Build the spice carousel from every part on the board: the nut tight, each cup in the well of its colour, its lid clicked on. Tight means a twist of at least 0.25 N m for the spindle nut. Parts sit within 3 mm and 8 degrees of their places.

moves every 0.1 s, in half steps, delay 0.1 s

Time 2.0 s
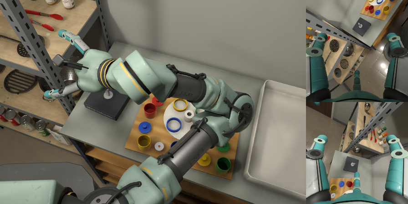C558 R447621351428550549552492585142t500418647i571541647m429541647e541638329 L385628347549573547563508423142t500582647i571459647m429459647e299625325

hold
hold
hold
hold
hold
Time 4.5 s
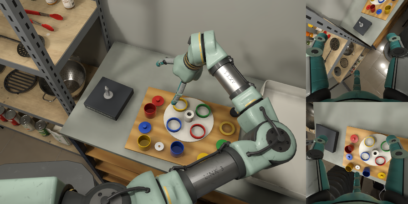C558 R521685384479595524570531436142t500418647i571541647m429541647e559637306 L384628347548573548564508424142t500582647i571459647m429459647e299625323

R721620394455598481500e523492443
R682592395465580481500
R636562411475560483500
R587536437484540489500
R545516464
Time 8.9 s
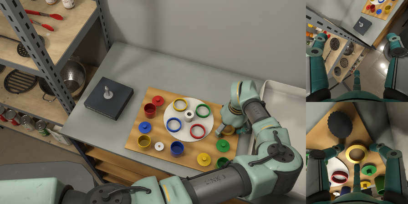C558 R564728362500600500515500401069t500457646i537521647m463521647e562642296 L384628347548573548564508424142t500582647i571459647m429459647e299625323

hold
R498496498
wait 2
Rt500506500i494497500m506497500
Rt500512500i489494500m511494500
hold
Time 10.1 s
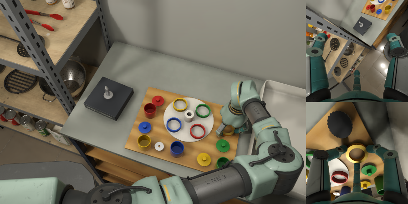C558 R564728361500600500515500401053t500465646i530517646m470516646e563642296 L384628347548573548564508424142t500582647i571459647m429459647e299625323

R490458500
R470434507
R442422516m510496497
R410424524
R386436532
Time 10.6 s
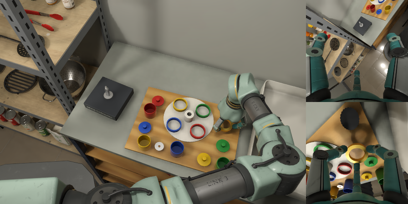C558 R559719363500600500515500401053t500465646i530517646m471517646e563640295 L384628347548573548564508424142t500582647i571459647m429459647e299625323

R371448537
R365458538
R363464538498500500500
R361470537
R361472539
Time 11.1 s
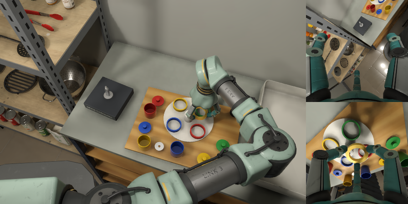C558 R534710371500600500515500401053t500465646i530517646m471517646e560640304 L384628347548573548564508424142t500582647i571459647m429459647e299625323

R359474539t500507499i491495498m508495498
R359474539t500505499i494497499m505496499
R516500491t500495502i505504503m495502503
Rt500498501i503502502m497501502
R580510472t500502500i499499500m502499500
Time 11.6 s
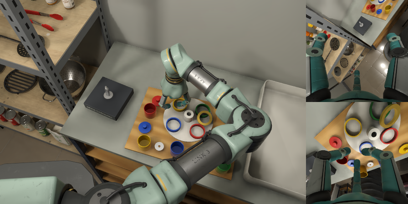C558 R515707376501600499515499401035t500472645i520512644m479512645e551643319 L383628347548573548564508424142t500582647i571459647m429459647e299625323

Rt500508498i492495497m508496497
Rm507496497
R502498498t500492503i510506503m490506503
R514498492504504499500t500482503i519511504m481511504
R531498485508510499500
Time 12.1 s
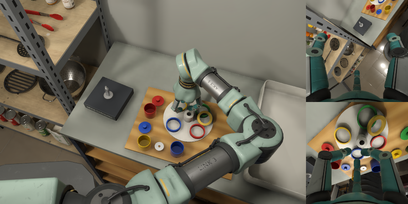C558 R522708374500600499515499401034t500473646i521512645m479512645e555642312 L384628347548573548564508424142t500582647i571459647m429459647e299625323

R551498477514522503500
R558500472520530504500
R558502472525536507500
R554502473527538507500
R553506475527540509500
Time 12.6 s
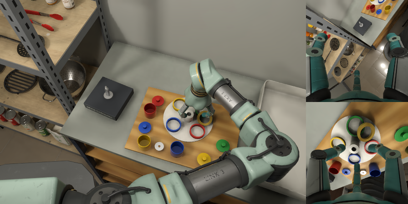C558 R532708370499599511498511401064t500460647i534520647m466520647e561641302 L384628347548573548564508424142t500582647i571459647m429459647e299625323

R553510475527538509500
R553514475523532508500
R549516476517524507500
R536512482
hold
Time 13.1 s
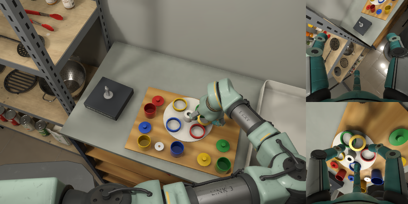C558 R543711366498596526476525406064t500460647i534520647m466520647e565636287 L384628347548573548564508424142t500582647i571459647m429459647e299625323

hold
hold
hold
hold
R496510501504498499500
R493524505506496499500
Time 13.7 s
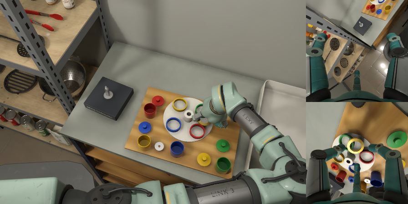C558 R544712366497596527474526407064t500460647i534520647m466520647e566636285 L384628347548573548564508424142t500582647i571459647m429459647e299625323

R490538510507494497500
R491544515507496497500
R493542515
R496538511504498499500
R497524508
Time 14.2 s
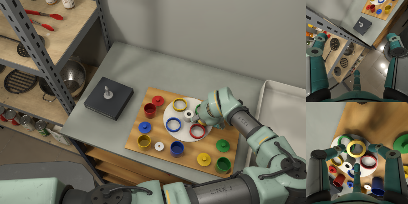C558 R543719368498595531477530407064t500460647i534520647m466520647e565638287 L384628347548573548564508424142t500582647i571459647m429459647e299625323

hold
hold
R498498498500500500500
hold
hold
hold
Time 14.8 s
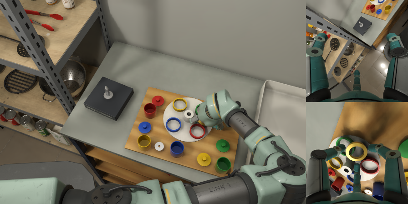C558 R543723369498595532477530407064t500460647i534520647m466520647e565640288 L384628347548573548564508424142t500582647i571459647m429459647e299625323

R500500502
R499502504
R499506504
R497510504
R498508502
hold
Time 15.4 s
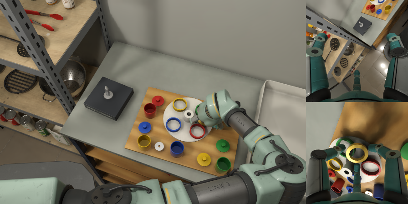C558 R543724370498595532477530407064t500460647i534520647m466520647e564641289 L384628347548573548564508424142t500582647i571459647m429459647e299625323

R498496498
Ri501501500
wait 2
Ri501501500
hold
Rt500502500i499500500m502499500
Rt500510500i491495500m505497500
Rt500505500
Rt500505500i496497500m505497500
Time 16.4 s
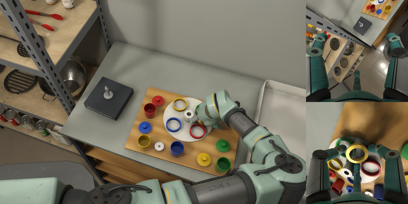C558 R543724370498595532477530407056t500465647i531518647m468518647e564641289 L384628347548573548564508424142t500582647i571459647m429459647e299625323

Rm502499499
Rt500506498i495497498m507496498
Rt500509497i490494496m511494496
Rt500510497i488493496m512493496
hold
R498486498
R498472498
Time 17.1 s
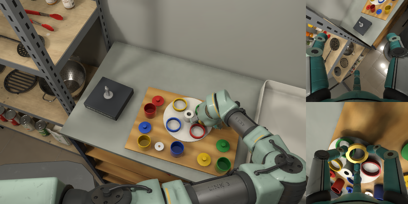C558 R543724370498595532477530407053t500467646i530517646m470518646e564641290 L384628347548573548564508424142t500582647i571459647m429459647e299625323

R486446501498500500500
R468422506496500499500
R436414517494500499500
R406420525492500499500
R378436533488500500500
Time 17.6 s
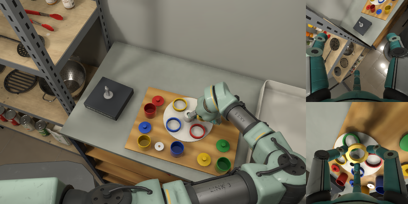C558 R539715372498595530477529407053t500467646i530517646m470518646e565639290 L384628347548573548564508424142t500582647i571459647m429459647e299625323

R367448539486500499500
R361460539486500499500
R357466539484500499500
R355472538484500497500
R355474538484500497500
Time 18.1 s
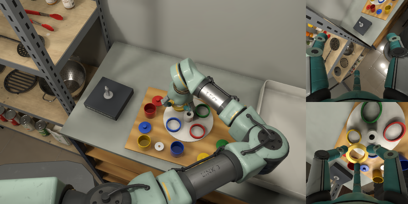C558 R514705379498598521477520405053t500467646i530517646m470518646e557645309 L384628347548573548564508424142t500582647i571459647m429459647e299625323

R355474538484500497500
R357476539484500499500
R357476539484500499500
R357478539484500499500
R355480538484500499500
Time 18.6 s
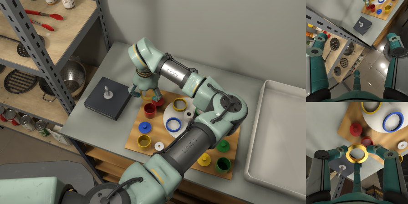C558 R486701387499599510477510403053t500467646i530517646m470518646e538646333 L384628347548573548564508424142t500582647i571459647m429459647e299625323

R355484538486500499500
R359490537488500500500
R366498534490500498500
R391510527
R423522518496500499500
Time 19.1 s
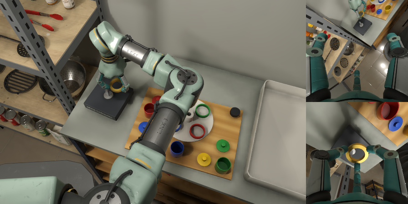C558 R458699395500600500477500403053t500467646i530517646m470518646e513644351 L384628347548573548564508424142t500582647i571459647m429459647e299625323

R460524509i489492497m510492497
hold
hold
hold
hold
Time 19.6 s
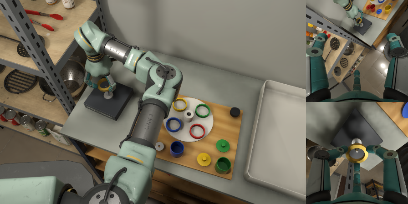C558 R448703397501600498477498403052t500467646i529517647m470517646e503646355 L384628347548573548564508424142t500582647i571459647m429459647e299625323

hold
R500496498
hold
hold
R503496496
hold
hold
R502498498
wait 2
R507512497498500500500
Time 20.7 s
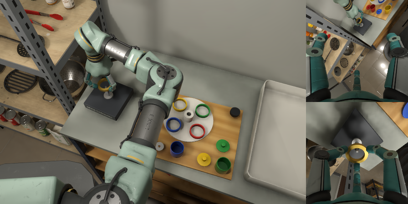C558 R448703397500600498477498403052t500467646i529517647m470517646e503646354 L384628347548573548564508424142t500582647i571459647m429459647e299625323

R511530498
R511554498496500497500
R509568498i490492496m511494497
R505566497
R504554499
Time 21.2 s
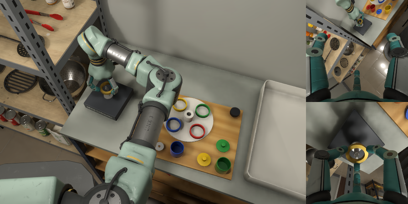C558 R449710397501600496477497403052t500467647i529517647m470517646e502650354 L384628347548573548564508424142t500582647i571459647m429459647e299625323

R502534498
hold
hold
hold
hold
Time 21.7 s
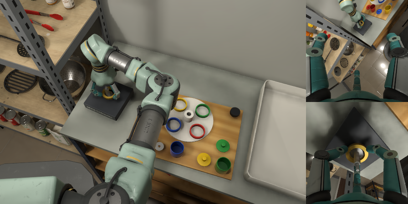C558 R449718397502600496477497403052t500467646i530517646m470518646e501654353 L384628347548573548564508424142t500582647i571459647m429459647e299625323

hold
R502500498502500500500
R502502498
R502506498
R502508498
R500510498
R500512498m510493497
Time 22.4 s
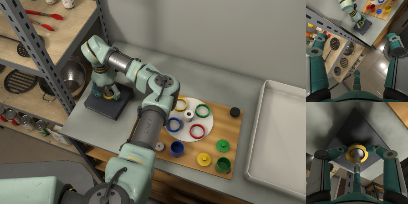C558 R449719398502600497477497403052t500467646i530517646m470518646e502655353 L384628347548573548564508424142t500582647i571459647m429459647e299625323

R501514496
R500496498
hold
Rm508493498
hold
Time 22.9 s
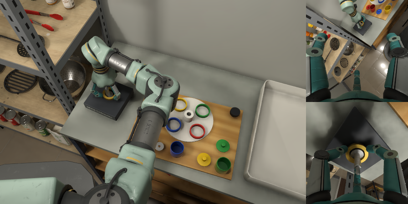C558 R449719398502600497477498403052t500466647i530517646m471518646e501655353 L384628347548573548564508424142t500582647i571459647m429459647e299625323

R503496496
hold
hold
R501492496
R501486496
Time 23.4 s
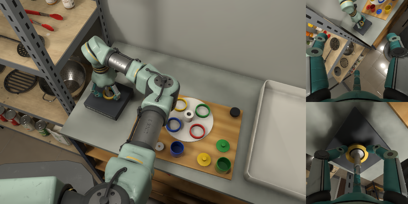C558 R449719398502600497477497403053t500466647i529517646m470517646e501655353 L384628347548573548564508424142t500582647i571459647m429459647e299625323

R500484498
hold
hold
hold
hold
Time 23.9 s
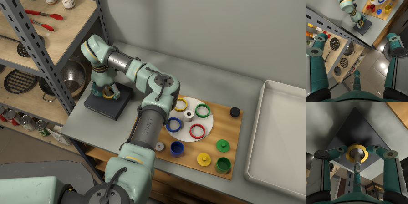C558 R449718398502600497477497403053t500466647i529517646m470517646e502654353 L384628347548573548564508424142t500582647i571459647m429459647e299625323

R503496496502500498500
R503498496503500496500
R502502498503500494500
R502506498
R500510498
R500512498
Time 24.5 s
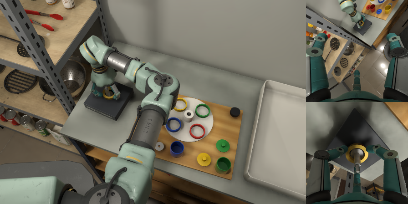C558 R450718398504600498477499403053t500466647i529517646m470517646e501654353 L384628347548573548564508424142t500582647i571459647m429459647e299625323

R500512498
R503514496
R502496498
hold
hold
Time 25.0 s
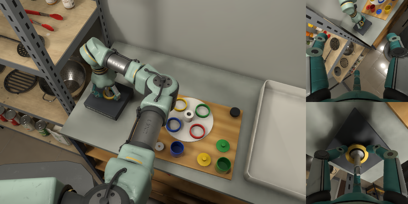C558 R450720398504600499477500403052t500466647i530517646m470517646e501655353 L384628346548573548564508424142t500582647i571459647m429459647e299625323

R500496498
R501496496
hold
hold
R501490496
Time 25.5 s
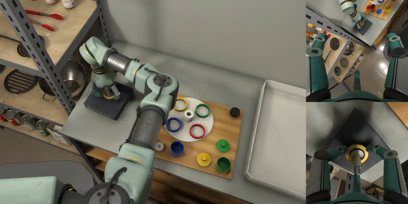C558 R449720398504600498477499403053t500466647i529517646m470517647e501655353 L384628347548573548564508424142t500582647i571459647m429459647e299625323

R500484498
R502484498
hold
hold
hold
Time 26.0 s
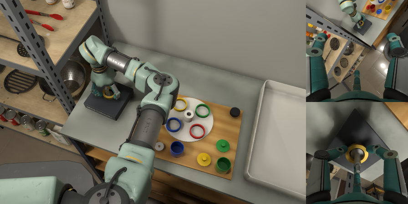C558 R450718398504600498477499403053t500466647i529517646m470517647e501654353 L384628347548573548564508424142t500582647i571459647m429459647e299625323

hold
R501498496501500496500
R501502496501500494500
R499506496
R500510498501500496500m509492497
R500512498
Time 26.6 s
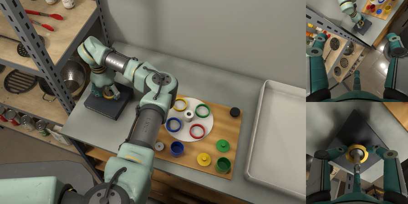C558 R450719398507600499477500403053t500466647i529517646m470517647e500654354 L384628347548573548564508424142t500582647i571459647m429459647e299625323

R500512498
R503512496
R503514496
R502496498
hold
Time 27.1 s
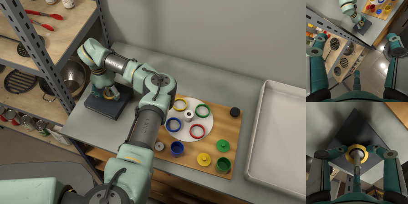C558 R449720398507600499477501403052t500466647i530516646m470516646e500654353 L384628346548573548564508424142t500582647i571459647m429459647e299625323

hold
hold
hold
hold
R501498496
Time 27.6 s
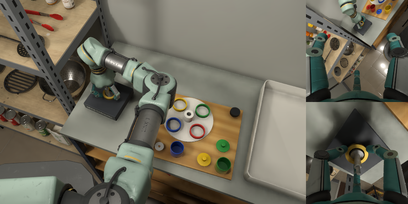C558 R450720398507600499477500403053t500466647i529517646m470517646e500654354 L384628347548573548564508424142t500582647i571459647m429459647e299625323

R501500496
R503502496
hold
R503504496
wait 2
R502500498
R503498496m510494497
hold
R503498496i491492496
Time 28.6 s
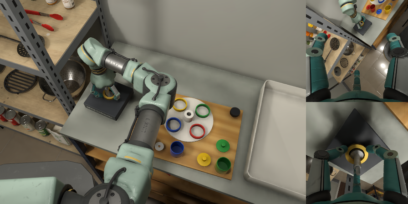C558 R450720398507600499477501403053t500466647i529517646m470517646e500654354 L383628347548573548564508424142t500582647i571459647m429459647e299625323

R503496494
R501496494
R498496498
hold
R498498500
R500500500
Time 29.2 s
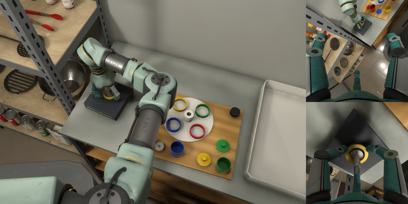C558 R449720397507600499477500403053t500466647i530516646m470517646e500654354 L384628347548573548564508424142t500582647i571459647m429459647e299625323

R500502498
hold
R502502498
R502502498
R503502496
R502500498i490493497m508493498
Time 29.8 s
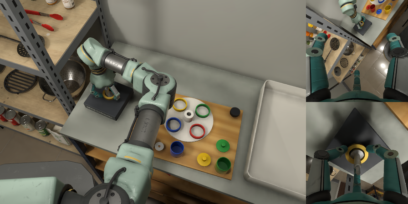C558 R449720398507600499477501403053t500466647i530516646m470517646e499654354 L384628347548573548564508424142t500582647i571459647m429459647e299625323

R502500500
R504498501
R506496501
hold
hold
R507496497
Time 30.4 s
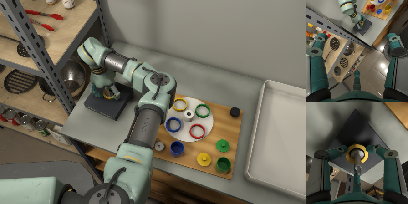C558 R450720398507600499477500403053t500466647i530516646m470517646e499654354 L383628347548573548564508424142t500582647i571459647m429459647e299625323

R505496495
R503498492
R501500494
R501502496
R501504496
hold
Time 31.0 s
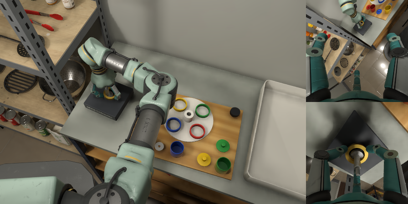C558 R450720398507600499477501403053t500466647i530516646m470517646e500654353 L384628347548573548564508424142t500582647i571459647m429459647e299625323

R500504498
R498502498
R499500494
R501500494
hold
R503502496
hold
R503504496
R501504494
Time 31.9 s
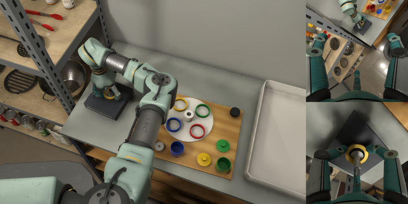C558 R450720398507600499477501403053t500466647i530516646m470517646e500654353 L383628347548573548564508424142t500582647i571459647m429459647e299625323

R498502491
R498500491
hold
R497498495
R495498495
hold
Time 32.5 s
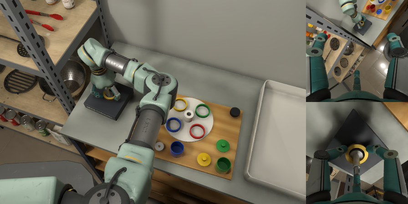C558 R450720397507600499477501403053t500466647i530516646m470516646e500654353 L384628347548573548564508424142t500582647i571459647m429459647e299625323

R494496497
R498498500
R497496504
R501496504
hold
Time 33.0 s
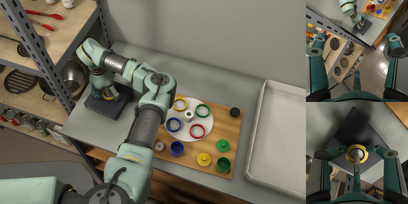C558 R449720397507600499477500403053t500466647i530516646m470517646e499654354 L384628347548573548564508424142t500582647i571459647m429459647e299625323

R504500501
R504502499
R502504498
R503506496
R503504496
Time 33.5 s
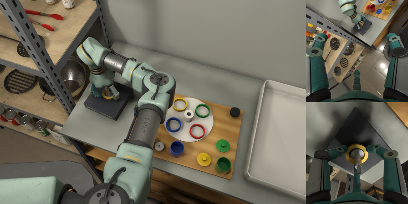C558 R449720398507600499477500403053t500466647i530516646m470517646e499654354 L383628347548573548564508424142t500582647i571459647m429459647e299625323

R505502497
R504500499
hold
R504500499
R506496501
R508498501
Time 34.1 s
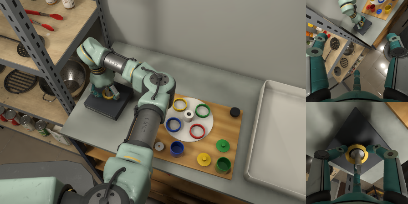C558 R449720398507600499477500403053t500466647i530516646m470517646e499654354 L383628347548573548564508424142t500582647i571459647m429459647e299625323

hold
R506496499
hold
R503500496
hold
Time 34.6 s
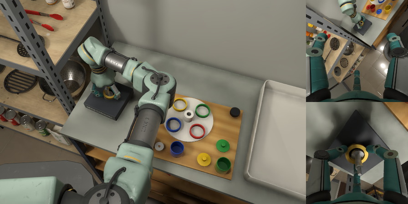C558 R450720398507600499477500403053t500466647i530516646m470517647e499654354 L383628347548573548564508424142t500582647i571459647m429459647e299625323

R501502496
R501502496
hold
R498504498
R501502496
R503498494
R501500496
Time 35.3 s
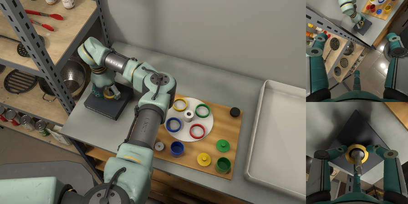C558 R450720398507600499477501403053t500466647i530516646m470517646e499654354 L384628347548573548564508424142t500582647i571459647m429459647e299625323

R500502498
hold
R500504498
hold
R503504496
R503502494
R503500496
R501502496
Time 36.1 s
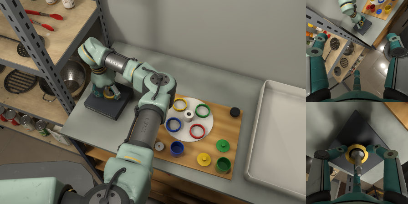C558 R450720398507600499477501403053t500466647i530516646m470517646e499654354 L383628347548573548564508424142t500582647i571459647m429459647e299625323

Rt500511497i491494498
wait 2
R503502494
R506500491
hold
R504498491
R502496490
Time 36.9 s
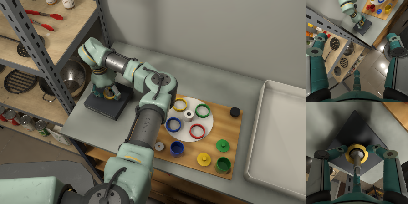C558 R450720398507600499477501403053t500466647i529516646m470516646e500654354 L383628347548573548564508424142t500582647i571459647m429459647e299625323

R501498492
R499496494
R499496496
R497498495
R498500498
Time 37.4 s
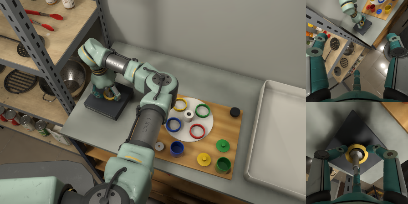C558 R450720397507600499477500403053t500466647i530517646m470517647e501654353 L384628347548573548564508424142t500582647i571459647m429459647e299625323

R500502500
hold
R502502498
R502504498
R500502498
R498500498
hold
